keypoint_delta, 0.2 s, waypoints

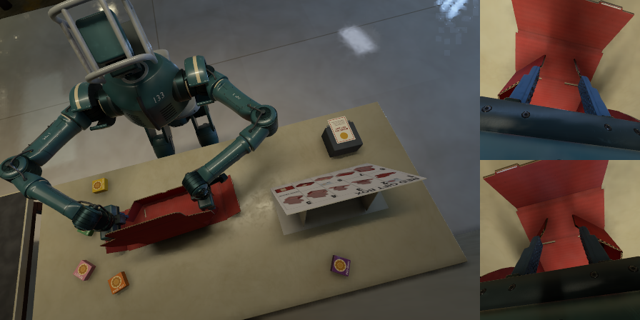R -526 879 93, 0 100 -1, -28 1 96, 58. L -201 880 190, 1 100 -1, 28 -1 -96, 61. Base. Camera 962, -9 93 37, 100 10 0

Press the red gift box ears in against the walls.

R496493497505502488494500520 L500506497501501499499499508 B500500500
